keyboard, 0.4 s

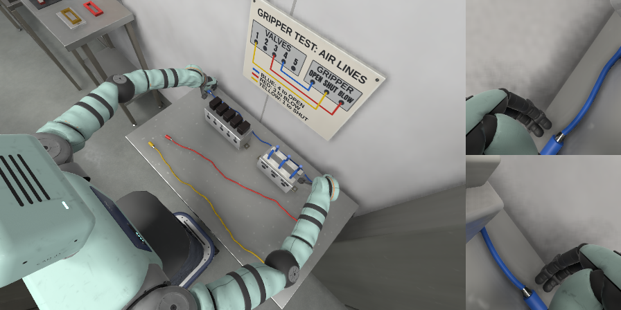R 400 863 262, 6 99 -10, 69 3 72, 35, tips 13 15 104, 18 63 105, 4 64 105. L -73 863 747, -12 98 13, -72 0 -69, 35, tips 13 -15 105, 18 -63 105, 4 -64 105. Base. Camera 882, 4 91 42, 100 -5 0

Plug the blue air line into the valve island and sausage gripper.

R> f2 x1 L> f2
